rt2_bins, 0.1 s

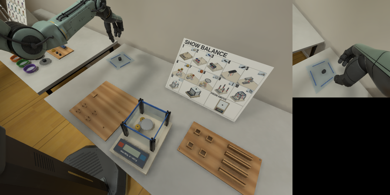R 449 -602 207, -1 0 -100, 64 -77 -1, 44, tips 19 24 149, 31 88 150, 8 88 150, -13 48 80. Base. Camera -364 -340 661, 53 -30 -79, -53 -85 -3

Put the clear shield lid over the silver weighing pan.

0 136 125 128 128 128 128 157 128 128 128 128 128 128 128 128 128 128 128 128 128 128 128
